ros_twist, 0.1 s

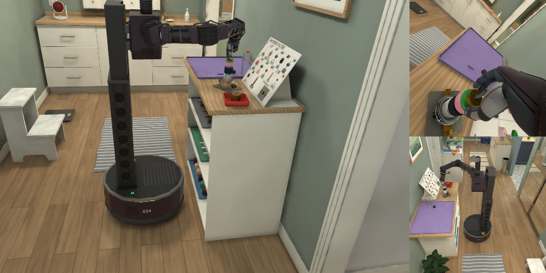R 485 -97 1038, -1 -1 -100, 16 99 -1, 39, tips 12 13 104, 20 65 105, 5 64 105, -8 34 55, -18 33 50. Base. Camera -34 -1785 1463, 21 86 -46, 98 -21 5

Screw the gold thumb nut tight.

twist: {linear: {x: 0.000, y: 0.000, z: 0.000}, angular: {x: -0.01, y: 0.03, z: 1.90}}
gripper: {position: 0.023}
thumb: {thumb_x: 0.000, thumb_y: 0.056, thumb_z: 0.000}
index: {index_x: 0.000, index_y: -0.019, index_z: 0.000}
middle: {middle_x: 0.000, middle_y: -0.058, middle_z: 0.000}
ring: {ring_x: 0.000, ring_y: 0.000, ring_z: 0.000}
little: {little_x: 0.000, little_y: 0.000, little_z: 0.000}
cmd_vel: {linear: {x: 0.000, y: 0.000}, angular: {z: 0.00}}
